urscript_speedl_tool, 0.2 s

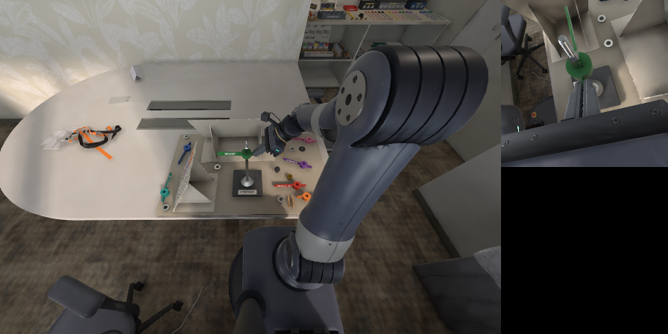R 22 511 411, -64 77 0, 0 -1 100, 2. Base. Head 0 56. Camera 778, 0 83 56, 100 0 0

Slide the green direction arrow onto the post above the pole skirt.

speedl(in_tool([-0.017, 0.004, 0.020, 0.00, 0.00, 0.00]), a=5)
rq_move(254)
set_base([0.000, 0.000, 0.00])
set_head([0.00, 0.00])
